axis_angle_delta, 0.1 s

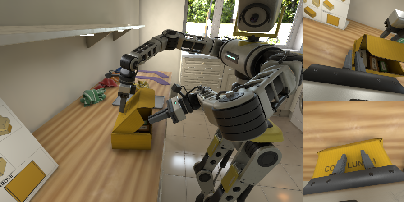R 564 -10 126, 18 0 -98, 0 -100 0, 44. L 431 142 150, 89 -1 -46, -1 -100 0, 10. Base. Camera 448 740 487, -2 -92 -40, -100 1 2

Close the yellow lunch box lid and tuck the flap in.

right position: -0.1 0.0 -0.1; rotation: -0.43 0.68 0.60 0.2
left position: -0.2 0.8 2.1; rotation: -0.01 1.00 0.00 7.8; gripper: 1.0
base: 0.0 0.0 0.0
